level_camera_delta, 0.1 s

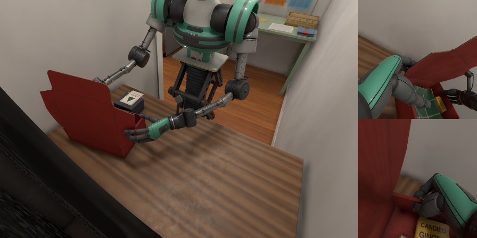R -476 621 600, -21 86 -46, -92 -1 40, 4, tips 14 33 124, 20 51 126, 5 53 125, -13 53 122, -29 53 111. L -157 524 495, -91 18 36, 37 1 93, 90, tips 15 6 124, 21 -99 126, 4 -99 125, -13 -100 122, -28 -99 105. Base. Camera 694, 3 70 71, 100 -4 0

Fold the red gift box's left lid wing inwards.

R500506500500502499496t505535484i500481491m500496498r501494497l501494498 L493500511501501500498t500500500i500500500m500503500r500502500l500500501 B500500500
